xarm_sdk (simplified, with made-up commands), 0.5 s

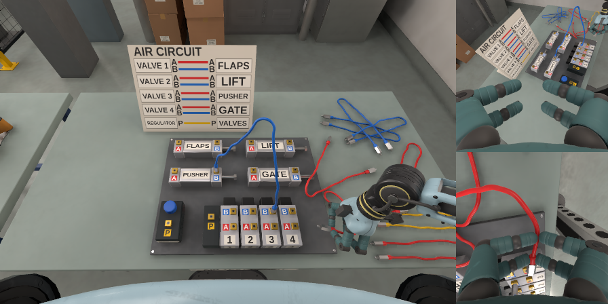R 248 -284 893, -17 17 -97, -98 9 18, 1, tips 19 -1 107, 19 16 109, -19 11 108, -19 -10 108. L 382 381 1241, 45 -60 -66, -86 -50 -13, 26, tips 19 21 109, 19 -21 109, -19 -21 109, -19 21 109. Base. Head 0 57. Camera 121 0 1479, 54 0 -84, 0 -100 0
right.set_servo_cartesian([247.8, -283.8, 892.7, 169.3, 8.7, -96.7])
right.set_gripper_position(5)
right.move_thumb(18.6, -0.6, 107.0)
right.move_index(18.6, 16.3, 108.7)
right.move_middle(-18.6, 11.3, 108.2)
right.move_ring(-18.6, -9.6, 108.2)
left.set_servo_cartesian([381.9, 381.2, 1240.9, -168.8, -47.5, -68.0])
left.set_gripper_position(198)
left.move_thumb(18.6, 21.0, 109.2)
left.move_index(18.6, -21.2, 109.2)
left.move_middle(-18.6, -21.2, 109.0)
left.move_ring(-18.6, 21.2, 109.1)
base.move(0.0, 0.0, 0.0)
head.move(0.0, 57.1)

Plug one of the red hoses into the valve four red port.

right.set_servo_cartesian([230.9, -257.3, 921.0, 146.4, 3.3, -153.9])
right.set_gripper_position(0)
right.move_thumb(18.6, 5.6, 101.9)
right.move_index(18.6, 3.0, 99.4)
right.move_middle(-18.6, -1.7, 98.8)
right.move_ring(-18.6, 3.2, 98.7)
left.set_servo_cartesian([381.6, 381.4, 1240.8, -168.7, -47.4, -68.1])
left.set_gripper_position(199)
left.move_thumb(18.6, 21.0, 109.1)
left.move_index(18.6, -21.7, 109.2)
left.move_middle(-18.6, -21.5, 108.9)
left.move_ring(-18.6, 21.6, 108.9)
base.move(-0.1, 0.0, 0.0)
head.move(-0.1, 57.0)
